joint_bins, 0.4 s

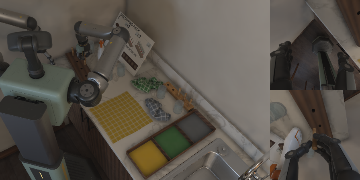R joints 112 15 -111 99 -64 5 61, 572 -11 1076, 25 10 -96, -39 92 0, 9, tips 0 -15 145, 23 3 145, 0 12 147, -23 3 145. L joints 140 37 -139 128 -56 21 -100, 432 222 1094, 0 0 -100, 0 -100 0, 126, tips 0 76 145, 23 -74 147, 0 -74 147, -23 -74 147. Torso joints 815. Base. Camera -668 -554 2320, 64 9 -76, 22 -97 8

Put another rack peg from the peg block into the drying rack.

117 85 118 64 140 145 98 0 128 128 128 128 128 128 128 128 128 128 128 128 128 128 128 128 128 128 128 255 128 128 128 128 128 128 128 128 128 128 128 128 128 128 128 128
